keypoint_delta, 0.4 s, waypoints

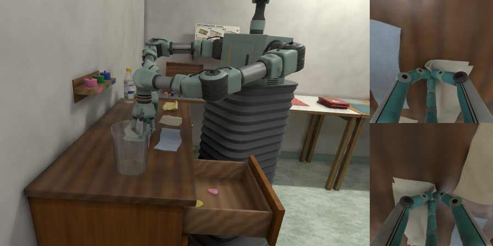R -153 397 1077, 0 100 0, 89 0 -46, 6, tips 0 -8 148, 7 7 148, -13 8 148. L -144 401 882, 0 100 0, -84 0 -53, 3, tips 0 9 144, 7 -5 143, -9 -5 144. Base. Camera 565, 3 35 94, 100 -7 0

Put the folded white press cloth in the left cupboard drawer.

R491471502507501498497501503t500510496i489490493m510493494 L493468499503499501496499496t500497499i496503498m505503498 B500500500
